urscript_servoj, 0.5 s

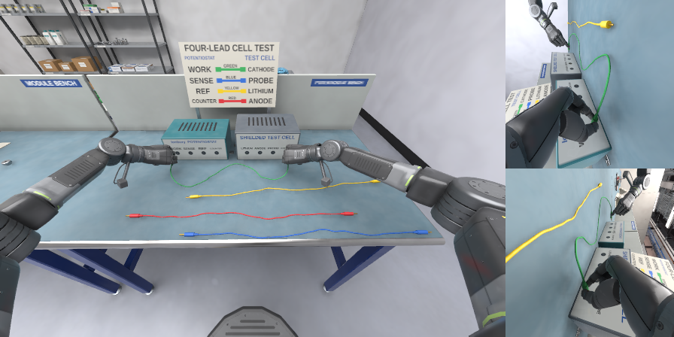R joints 81 41 -90 76 106 -27 -86, 662 -156 48, 71 1 -71, -1 100 0, 0, tips 17 37 124, 16 58 126, 7 45 62, -10 43 55, -22 42 50. L joints 68 52 -66 62 120 -47 -117, 656 344 50, 71 0 -71, -1 100 -1, 1, tips 16 -34 124, 16 -55 125, 6 -45 62, -10 -44 56, -22 -42 51. Torso joints 280. Base. Head 0 40. Camera 104 1 523, 73 0 -68, 0 -100 0
servoj([1.4118, 0.7072, -1.5708, 1.3198, 1.8444, -0.4662, -1.5018]) # right
rq_move(255) # right
set_thumb([0.017, 0.037, 0.124]) # right
set_index([0.016, 0.058, 0.126]) # right
set_middle([0.007, 0.045, 0.062]) # right
set_ring([-0.010, 0.043, 0.055]) # right
set_little([-0.022, 0.042, 0.050]) # right
servoj([1.1935, 0.9054, -1.1588, 1.0863, 2.0934, -0.8247, -2.0419]) # left
rq_move(253) # left
set_thumb([0.016, -0.034, 0.124]) # left
set_index([0.016, -0.055, 0.125]) # left
set_middle([0.006, -0.045, 0.062]) # left
set_ring([-0.010, -0.044, 0.056]) # left
set_little([-0.022, -0.042, 0.051]) # left
set_torso([0.280])
set_base([0.000, 0.000, 0.0000])
set_head([-0.0016, 0.6986])

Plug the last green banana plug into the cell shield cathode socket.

servoj([1.3873, 0.6837, -1.5127, 1.2583, 1.9084, -0.5276, -1.6158]) # right
rq_move(254) # right
set_thumb([0.018, 0.056, 0.117]) # right
set_index([0.019, 0.038, 0.118]) # right
set_little([-0.021, 0.041, 0.051]) # right
servoj([1.2089, 0.8627, -1.1446, 1.0082, 2.1057, -0.8795, -2.0936]) # left
rq_move(255) # left
set_thumb([0.017, -0.054, 0.117]) # left
set_index([0.020, -0.036, 0.117]) # left
set_little([-0.021, -0.042, 0.051]) # left
set_base([0.000, 0.000, 0.0003])
